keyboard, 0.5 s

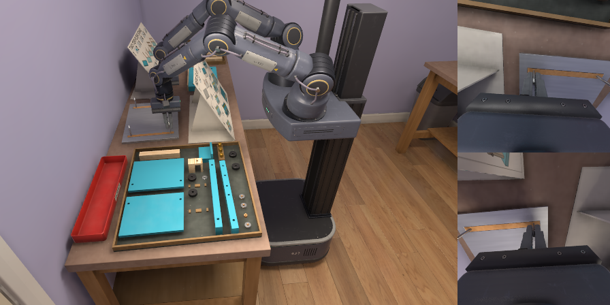R -285 663 1259, 0 100 1, 99 0 16, 5. L -248 664 1021, 0 100 0, -99 0 -15, 5. Base. Camera 713, 0 62 78, 100 0 0

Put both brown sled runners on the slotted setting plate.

R> s1 z15 L> z15
